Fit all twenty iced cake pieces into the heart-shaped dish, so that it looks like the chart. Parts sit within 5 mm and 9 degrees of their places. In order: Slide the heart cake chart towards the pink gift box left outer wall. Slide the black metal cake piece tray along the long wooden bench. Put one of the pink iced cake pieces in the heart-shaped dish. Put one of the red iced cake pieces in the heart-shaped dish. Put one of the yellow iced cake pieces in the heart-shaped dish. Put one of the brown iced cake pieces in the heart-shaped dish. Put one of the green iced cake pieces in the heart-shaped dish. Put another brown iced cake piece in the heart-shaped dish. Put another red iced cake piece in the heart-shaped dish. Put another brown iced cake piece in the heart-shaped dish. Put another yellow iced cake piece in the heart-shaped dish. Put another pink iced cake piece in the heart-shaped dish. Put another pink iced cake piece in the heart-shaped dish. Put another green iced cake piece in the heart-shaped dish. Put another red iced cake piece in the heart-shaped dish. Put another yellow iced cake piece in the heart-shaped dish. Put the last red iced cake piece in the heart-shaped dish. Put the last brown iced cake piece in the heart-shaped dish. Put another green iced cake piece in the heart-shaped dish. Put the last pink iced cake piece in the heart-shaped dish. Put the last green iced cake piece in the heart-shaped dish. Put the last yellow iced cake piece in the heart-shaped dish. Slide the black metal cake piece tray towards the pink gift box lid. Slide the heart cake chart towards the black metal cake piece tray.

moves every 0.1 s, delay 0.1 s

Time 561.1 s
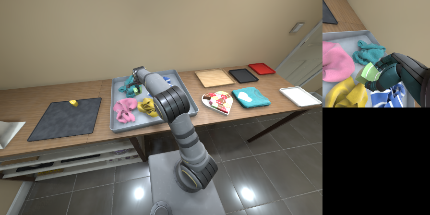C552 R457628387500600500461500592036t513514605i518563606m503562605e502561297 E490552

B496482500
B498492500
hold
hold
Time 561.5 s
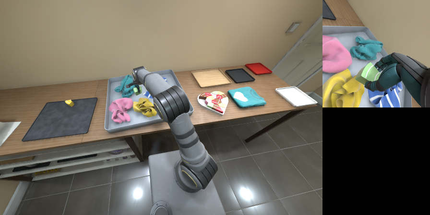C552 R457628387500600500461500592036t513514605i518563606m503562605e504561296 E490552

hold
hold
R506499500500501500500
R513500501
R527500501500503500500
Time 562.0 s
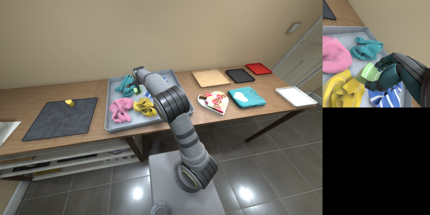C552 R458628387500600500461500592036t513514605i518563606m503562605e504561296 E490552

R540500502500505500500
R553501503500507500500
R562501503500508500500
R569502504500508500500
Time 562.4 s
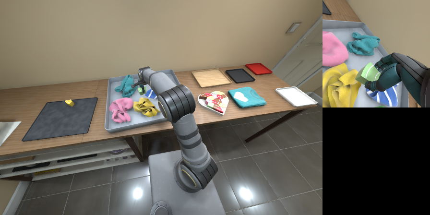C552 R467629387500600500465500594036t513514605i518563606m503562605e508558295 E490552

R572502504500508500500
R572502504499508500500
R572502504499509500500
R572502505500509500500
